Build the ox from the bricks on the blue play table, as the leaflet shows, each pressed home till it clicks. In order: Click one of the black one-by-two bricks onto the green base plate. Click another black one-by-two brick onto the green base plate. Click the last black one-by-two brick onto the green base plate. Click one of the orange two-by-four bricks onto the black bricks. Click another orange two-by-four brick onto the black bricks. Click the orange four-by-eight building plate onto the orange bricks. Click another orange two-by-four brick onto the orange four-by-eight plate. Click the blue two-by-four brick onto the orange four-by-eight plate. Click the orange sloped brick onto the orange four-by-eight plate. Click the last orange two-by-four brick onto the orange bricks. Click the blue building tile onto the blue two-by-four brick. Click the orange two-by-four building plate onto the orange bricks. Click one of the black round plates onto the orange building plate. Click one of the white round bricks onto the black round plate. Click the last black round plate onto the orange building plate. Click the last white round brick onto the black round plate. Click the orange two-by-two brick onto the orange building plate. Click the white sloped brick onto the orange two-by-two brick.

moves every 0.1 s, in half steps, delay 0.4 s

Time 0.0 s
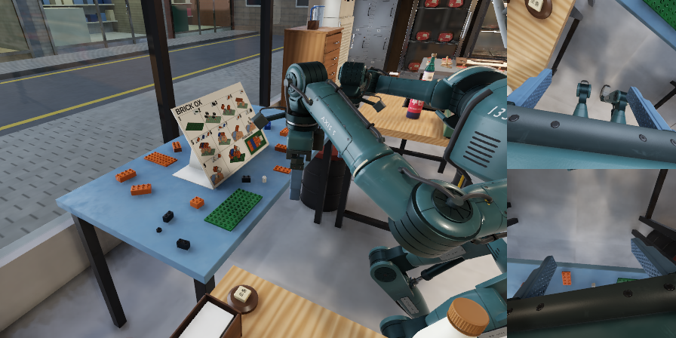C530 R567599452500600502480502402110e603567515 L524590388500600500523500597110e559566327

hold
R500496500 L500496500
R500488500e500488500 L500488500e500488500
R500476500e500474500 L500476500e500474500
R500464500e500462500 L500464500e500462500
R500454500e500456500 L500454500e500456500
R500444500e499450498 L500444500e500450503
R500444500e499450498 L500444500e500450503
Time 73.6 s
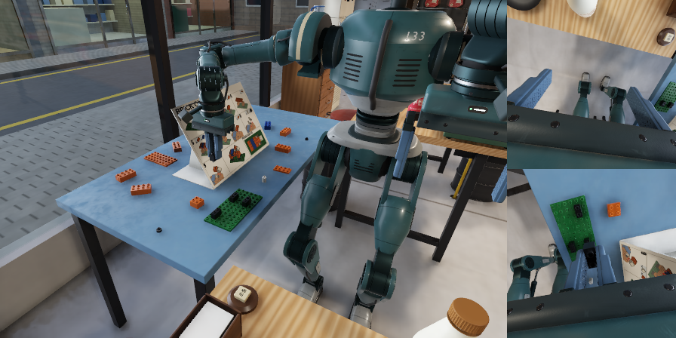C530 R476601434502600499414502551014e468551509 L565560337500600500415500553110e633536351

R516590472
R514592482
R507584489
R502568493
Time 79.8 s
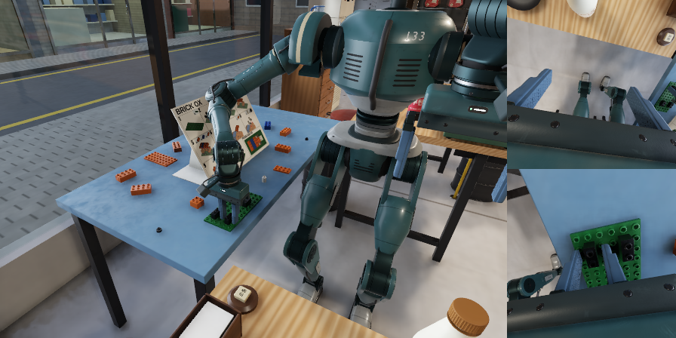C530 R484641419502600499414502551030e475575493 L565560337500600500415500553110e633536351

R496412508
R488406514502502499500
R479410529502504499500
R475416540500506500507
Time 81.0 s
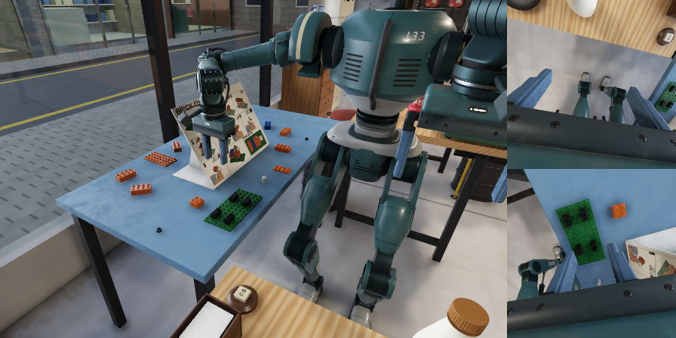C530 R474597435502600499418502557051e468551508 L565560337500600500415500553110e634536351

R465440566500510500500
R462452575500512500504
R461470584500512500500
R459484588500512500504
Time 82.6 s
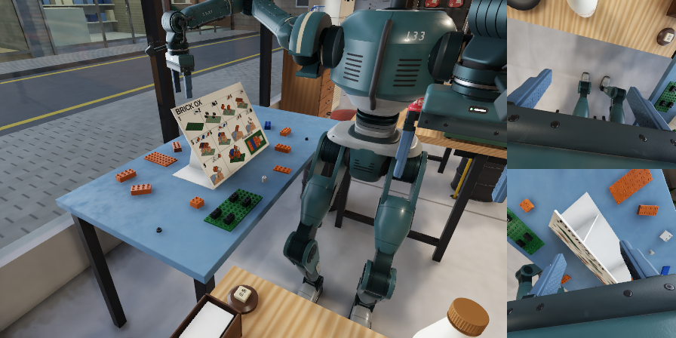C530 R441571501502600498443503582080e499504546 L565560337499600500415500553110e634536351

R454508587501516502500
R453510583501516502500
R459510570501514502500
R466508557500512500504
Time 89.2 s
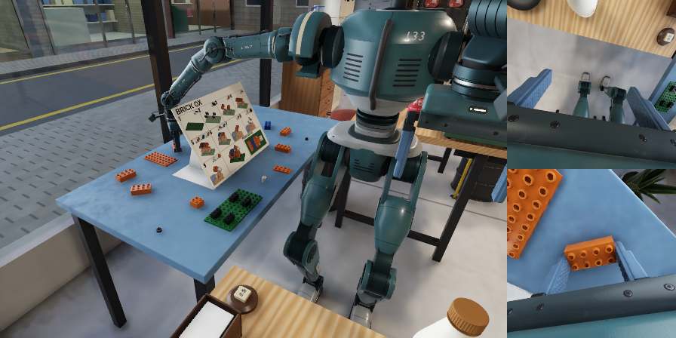C530 R419643543502600498465502594063e472542522 L565560337500600500415500553110e634536351

R503406500
R504404499
R503404498
R502404493
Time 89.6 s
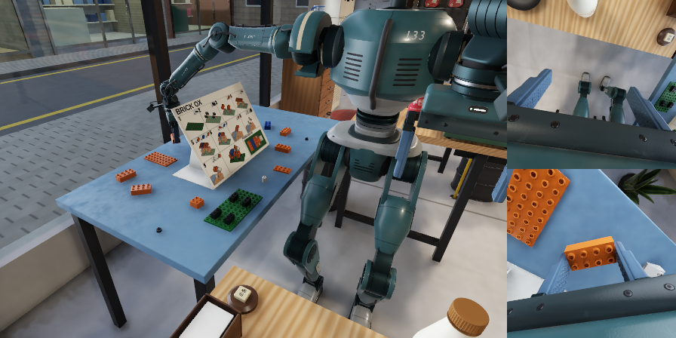C530 R419628543501600498466502594063e477530532 L565560337500600500415500553110e633536351

R504406489
R506408488
R506408488
R507408487
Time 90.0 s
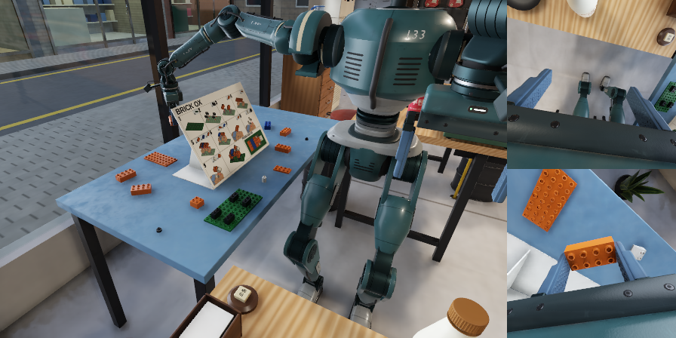C530 R420610543501600498466502594063e483521538 L565560337500600500415500553110e633536351

R509406485
R511408479500498500500
R517414469500496500500
R526440449500490500500
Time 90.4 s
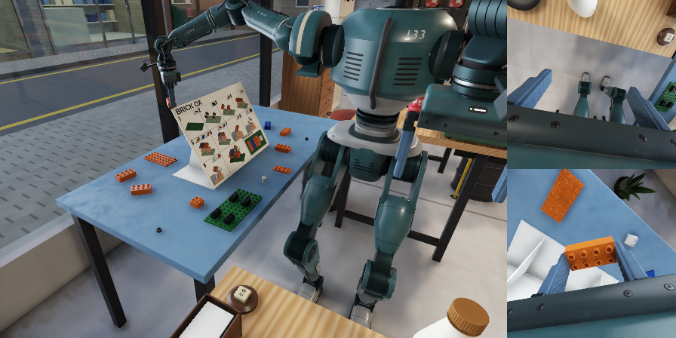C530 R421590540501600499466502594063e489511542 L565560337500600500415500553110e633536351

R537468430499486498500
R542488421499484498500
R543496418497484500500
R543500416498484501500
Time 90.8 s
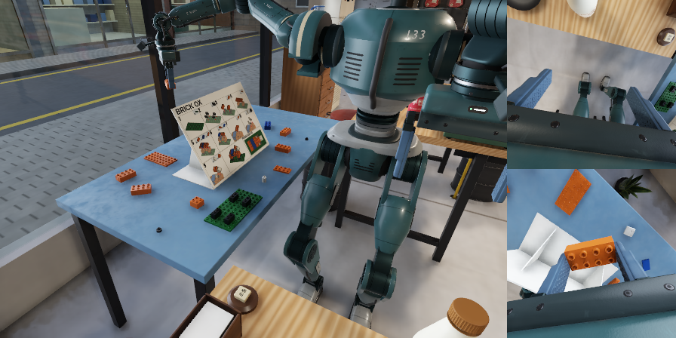C530 R424571535501600499464501593063e495502542 L565560337500600500415500553110e633536351

R542502414500484500500
R541504412499484498500
R541504412499484498500
R543504413500484500500
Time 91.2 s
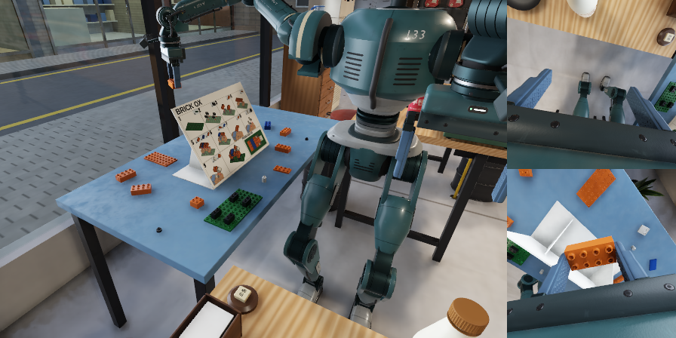C530 R432569518501600498453502588063e500496542 L565560337500600500415500553110e633536351

R546506416500484500500
R551516419499484498500
R555526424499484498500
R557536430497484500500
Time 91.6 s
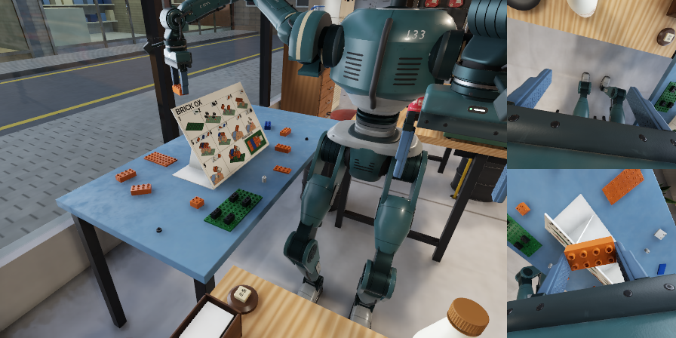C530 R441569500501600499443501582063e500493540 L565560337500600500415500553110e633536351

R556542436498484501500
R556544436500486500500
R556544436499486498500
R556544438499486498500
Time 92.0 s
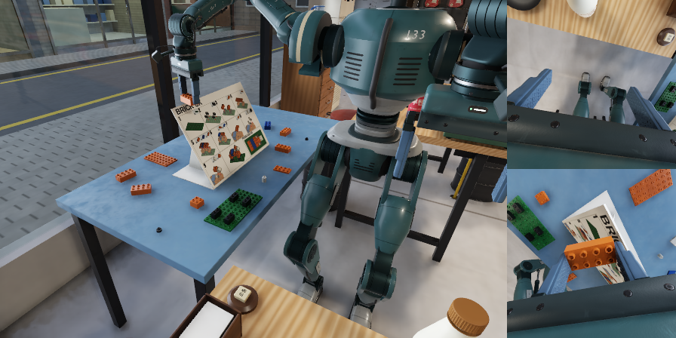C530 R454574482502600499432502574063e495492536 L565560337500600500415500553110e633536351

R554546440500484500500
R557548440500484500500
R558550442499486498500
R558550442499486498500
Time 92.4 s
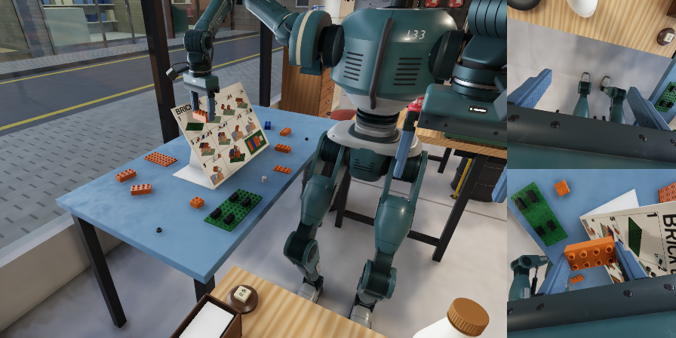C530 R464583470502600499426502567063e490495532 L565560337500600500415500553110e633536351

R560550443500486500500e448628472
R546544454498490501500
R531538468498494501500
R523534474498496501500e505662493
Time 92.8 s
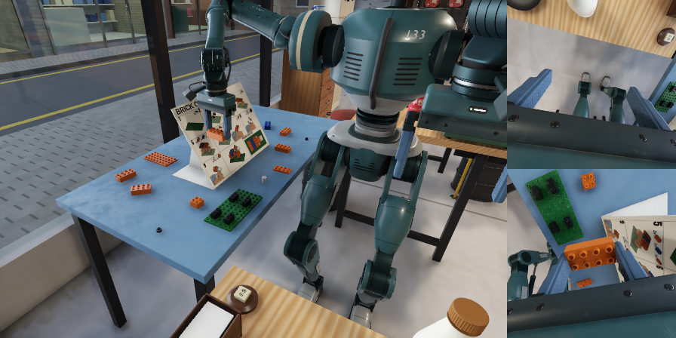C530 R478594456502600500418502557063e475512524 L565560337500600500415500553110e633536351

R524540476500496500500
R525556473500496500500
R524574476500496500500
R519586485
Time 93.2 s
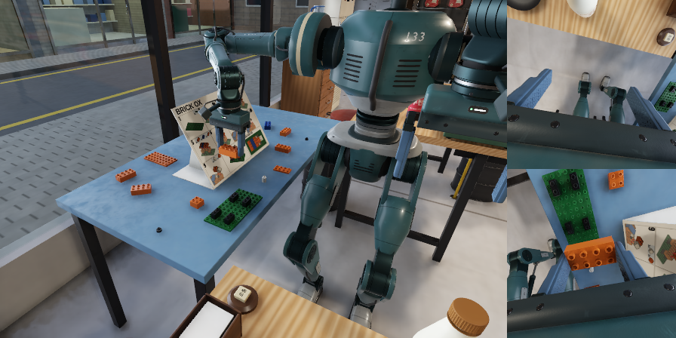C530 R485603448502600499415502553063e472545522 L565560337500600500415500553110e633537351

R514588492
R509580498
R504564502
R500546503
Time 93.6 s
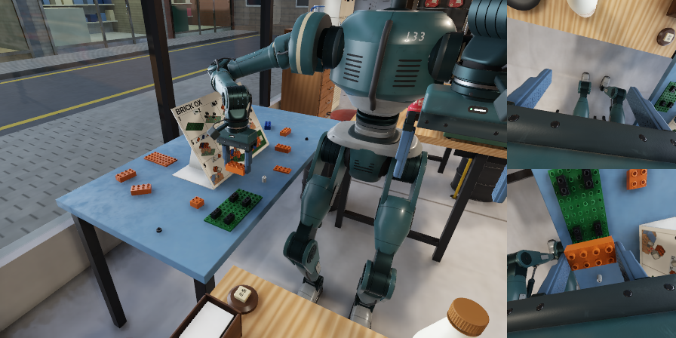C530 R490617444502600500414502551063e475564517 L565560337500600500415500553110e633537351

R501532502
R501516502
hold
hold
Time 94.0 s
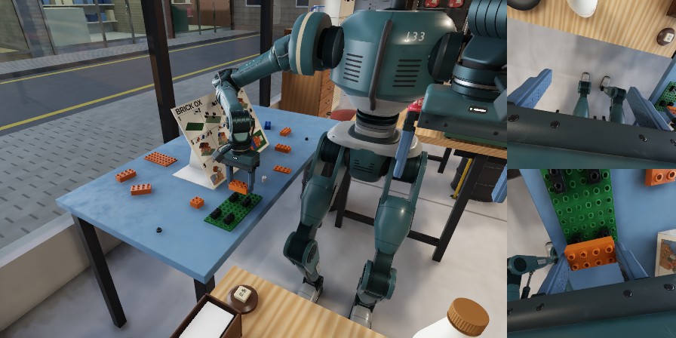C530 R491630444502600499414502551063e478569517 L565560337500600500415500553110e633537351

hold
R500500500
R499502498
R497504500500502500500
R497506500
R499506498
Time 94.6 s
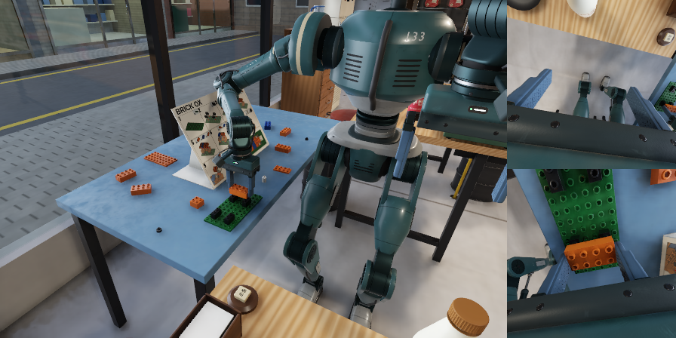C530 R491633444502600499414502551063e479571517 L565560337500600500415500553110e633537351

R502506499
R500504500
R498504501
hold
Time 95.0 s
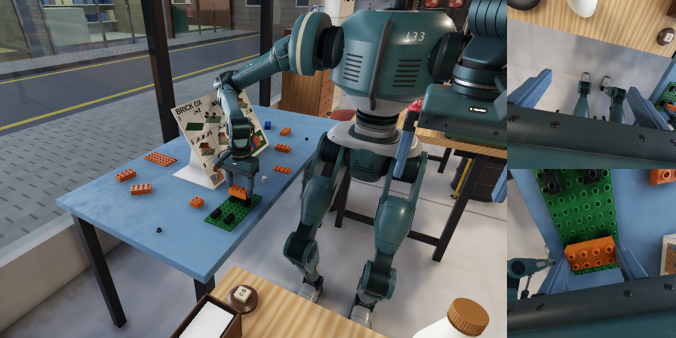C530 R491634444502600499414502552063e479571517 L565560337500600500415500553110e633537351

hold
hold
R502502499
hold
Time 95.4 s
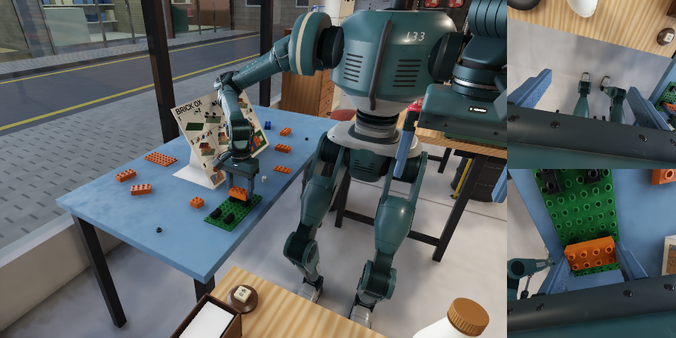C530 R491635444502600499414502551063e479572517 L565560337500600500415500553110e633537351

hold
R500502500
hold
R500502500
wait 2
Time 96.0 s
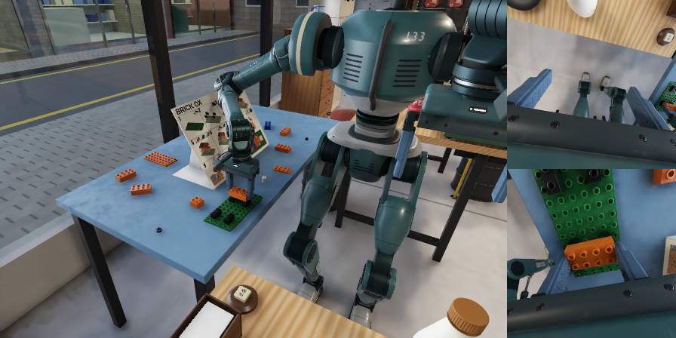C530 R491636444502600499414502551063e480572517 L565560337500600500415500553110e633537351

hold
R500502500
R500504500
hold
R501506502
R500510500
R500512500
R500514500
R500514500
R500514500
R500516500
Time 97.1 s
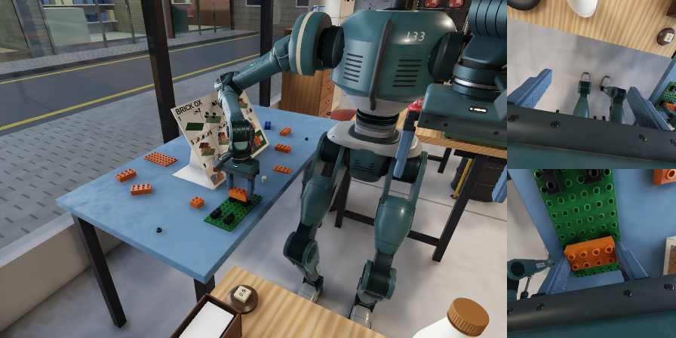C530 R491636444502600499414502551063e480572517 L565560337499600500415500553110e633537351

R500518500
hold
hold
R500516500
R500514500
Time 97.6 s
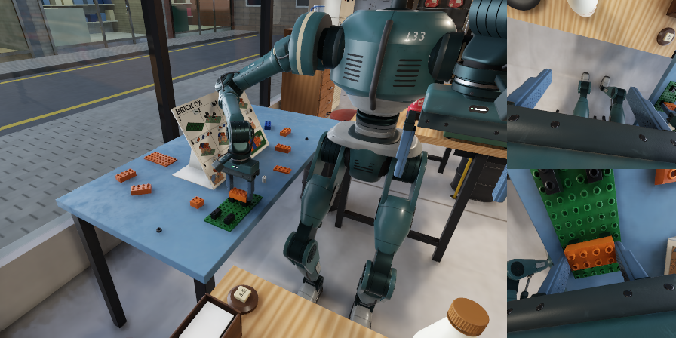C530 R491637444502600499414502551063e480573517 L565560337499600500415500553110e633537351

R500510500
R500508500
R500506500
R500502500
R500500500
R500496500
hold
R499496498
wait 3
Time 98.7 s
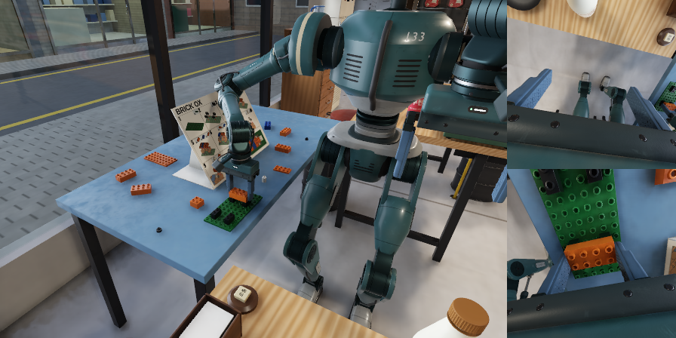C530 R491636444502600499414502551063e480572517 L565560337500600500415500553110e633537351

R500502500
R500504500500500500515
hold
R500502500
hold
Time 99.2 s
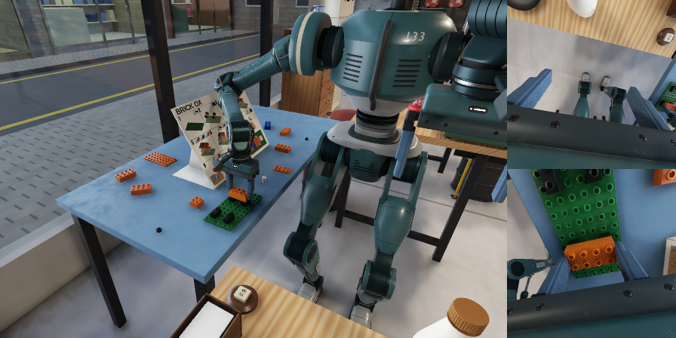C530 R491636443502600499414502551063e480572517 L565560337500600500415500553110e633537351

hold
hold
R501486502
R501470502
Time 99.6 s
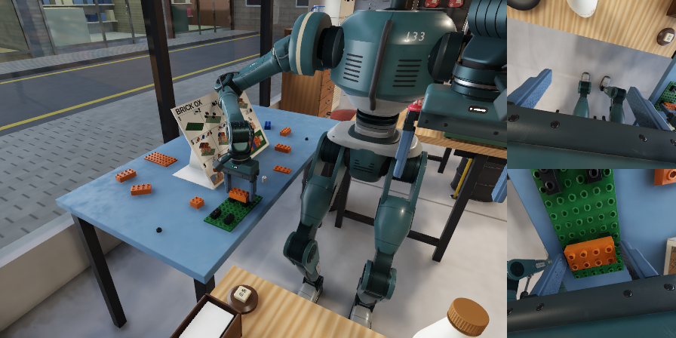C530 R491637443502600499414502551078e480572517 L565560337500600500415500553110e633537351

R498448501
R498430501
R497418505502498499500
R492412509502494499500
R482412516500488500500
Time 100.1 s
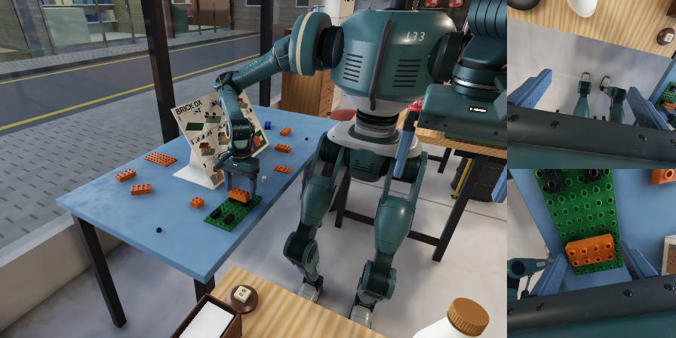C530 R491632444502600499414502552078e478570517 L565560337500600500415500553110e633537351

R474418525500484500500
R473434527502486499500
R474448523502486499500
R479456519500486500500
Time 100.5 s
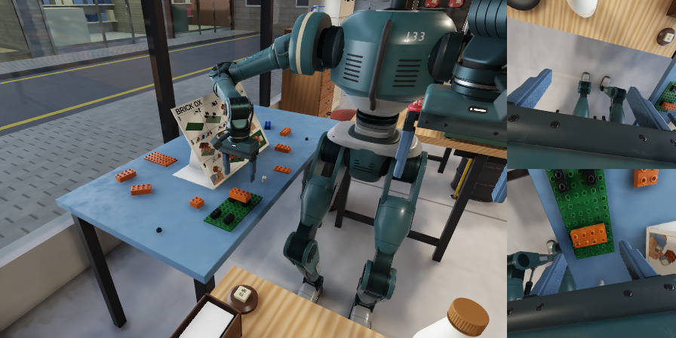C530 R490615445502600499413502549078e474558519 L565560337500600500415500553110e633537351

R476450521500484500500
R469438529500482500500
R460426534499480498500
R457424536499478498500
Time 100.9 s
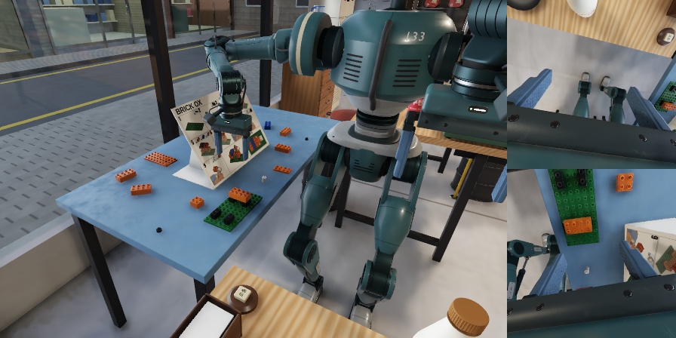C530 R484601450502600500408502539078e471531522 L565560337500600500415500553110e633537351

R455426540500476500500
R456428544500474500500
R455438553502470499500
R448458563503468500500
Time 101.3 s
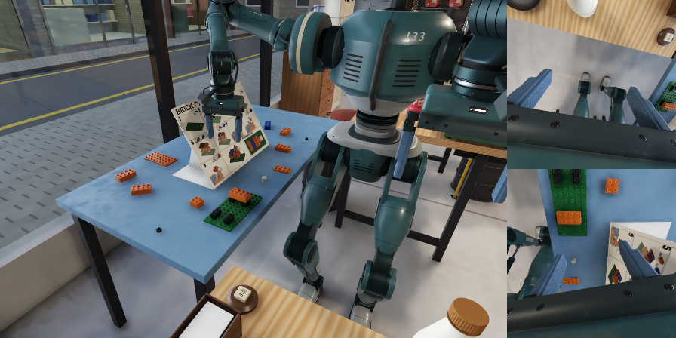C530 R477588456502600500404502526078e480503526 L565560337500600500415500553110e633537351

R443478570501466502500
R441490571500466500500
R443496573500464500500
R443496573503464500500
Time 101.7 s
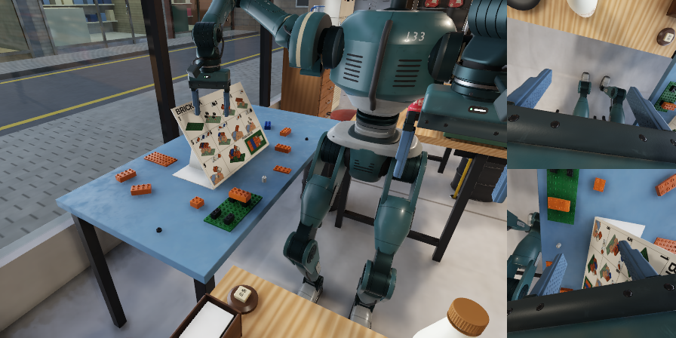C530 R468574466503600500400503507078e491496534 L565560337499600500415500553110e633537351

R440494572503466500500
R438494574501466502500
R439496575500464500500
R441498577500464500500
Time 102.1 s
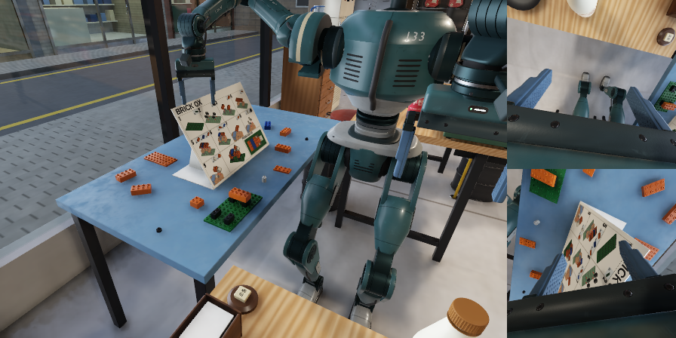C530 R457572480502600500401502485078e496496539 L565560337499600500415500553110e633537351

R442500576501464502505
R445504576501464502500
R447506575501464502500
R445510573500464500500
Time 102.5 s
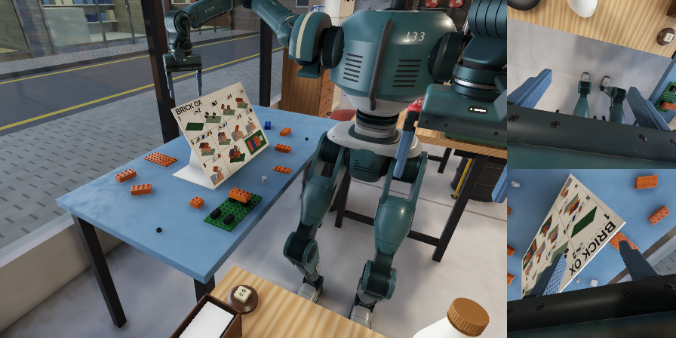C530 R444571495502600501408502461078e499499543 L565560337499600500415500553110e633537351

R446510567500466500500
R453510557501470502500
R463506544501476502500
R475504530501484502504
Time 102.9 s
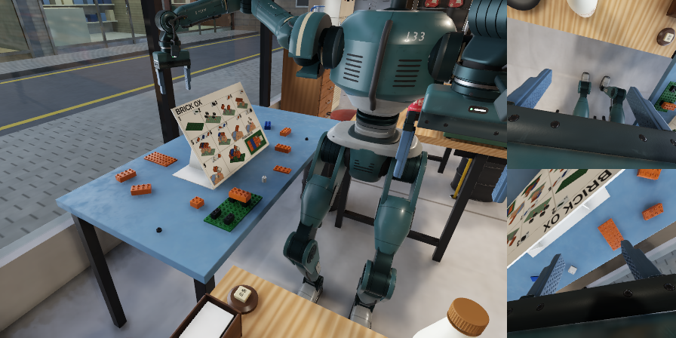C530 R431571513502600501423502436083e497504544 L565560337499600500415500553110e633537351

R485502520503492500500
R495502509502496499500
R498500501500498500497
hold
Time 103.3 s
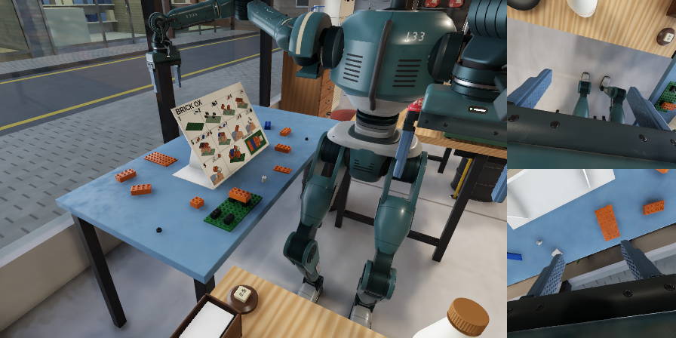C530 R422573524501600501437502422083e493509543 L565560337499600500415500553110e633537351

R500500500
hold
hold
hold
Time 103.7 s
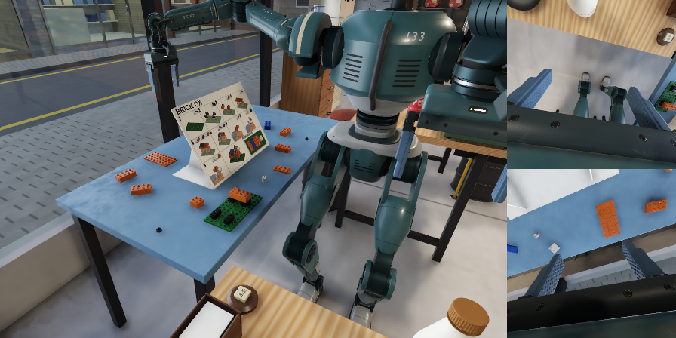C530 R420573526501600502440502420084e492509543 L565560337500600500415500553110e633537351

B506500500
B518500500
B533500500
B545500500
B555500500
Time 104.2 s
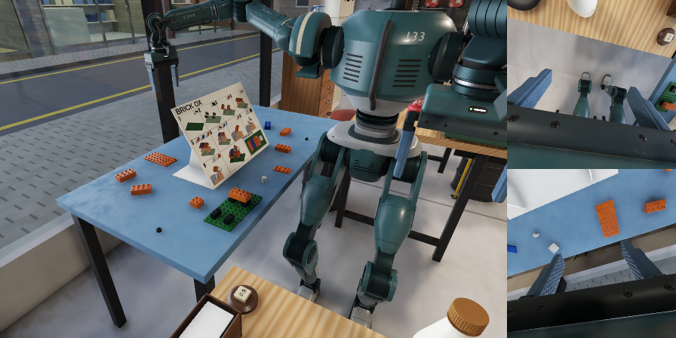C530 R420573526501600502440502420084e492509543 L565560337499600500415500553110e633537351

B561500500
B564500500
B562500500
B558500500
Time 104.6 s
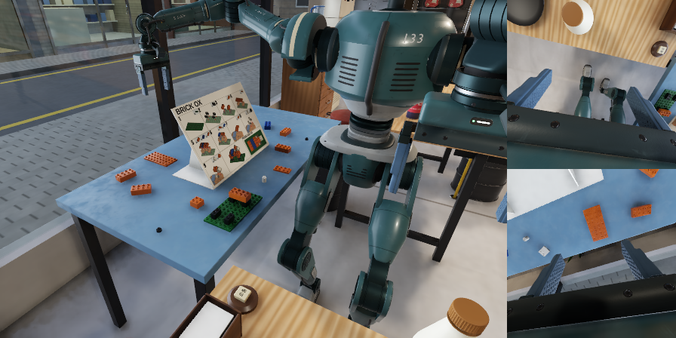C530 R411573511501600502440502420084e483509528 L556560322499600500415500553110e624537336

B550500500
B539500500
B526500500
B512500500
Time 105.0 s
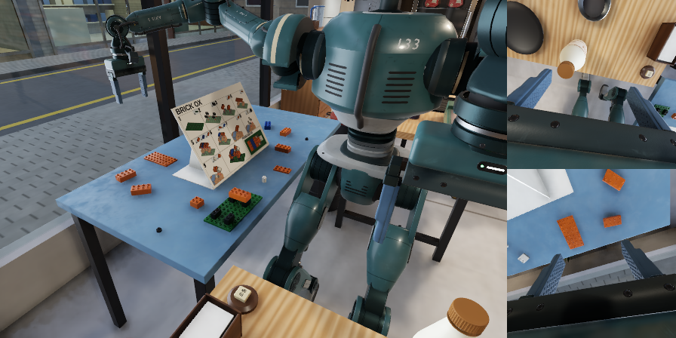C530 R399574490501600502440502420084e473509510 L544560302500600500415500553110e614537318

hold
hold
hold
hold
